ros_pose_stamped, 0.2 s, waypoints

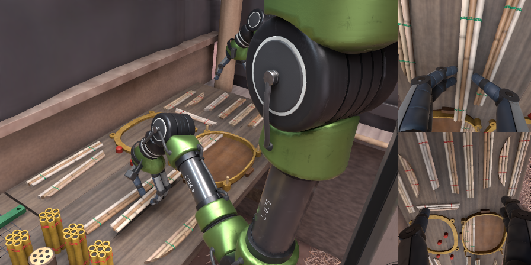R 418 -540 164, 0 0 -100, -99 10 0, 126, tips 0 -75 146, 12 74 147, -12 74 147. L 438 11 46, 0 0 -100, 100 -10 0, 26, tips 0 22 145, 12 -21 146, -12 -22 146. Base. Camera 52 601 675, 34 -78 -53, -90 -43 5
right_pose: {position: {x: 0.4175, y: -0.5397, z: 0.1638}, orientation: {x: 0.670, y: -0.742, z: -0.002, w: 0.000}}
right_gripper: {position: 0.1261}
right_thumb: {thumb_x: 0.0000, thumb_y: -0.0749, thumb_z: 0.1456}
right_index: {index_x: 0.0115, index_y: 0.0736, index_z: 0.1467}
right_middle: {middle_x: -0.0115, middle_y: 0.0736, middle_z: 0.1467}
left_pose: {position: {x: 0.4379, y: 0.0113, z: 0.0457}, orientation: {x: -0.741, y: -0.672, z: -0.002, w: 0.000}}
left_gripper: {position: 0.0259}
left_thumb: {thumb_x: 0.0000, thumb_y: 0.0216, thumb_z: 0.1446}
left_index: {index_x: 0.0115, index_y: -0.0211, index_z: 0.1462}
left_middle: {middle_x: -0.0115, middle_y: -0.0216, middle_z: 0.1461}
base: {forward: 0.0000, left: 0.0000, turn_left: 0.000}

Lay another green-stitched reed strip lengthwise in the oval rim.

left_pose: {position: {x: 0.4374, y: 0.0096, z: 0.0464}, orientation: {x: -0.741, y: -0.672, z: -0.001, w: 0.000}}
left_gripper: {position: 0.0111}
left_thumb: {thumb_x: 0.0000, thumb_y: 0.0183, thumb_z: 0.1437}
left_index: {index_x: 0.0115, index_y: -0.0173, index_z: 0.1452}
left_middle: {middle_x: -0.0115, middle_y: -0.0190, middle_z: 0.1455}
base: {forward: 0.0001, left: 0.0001, turn_left: 0.000}
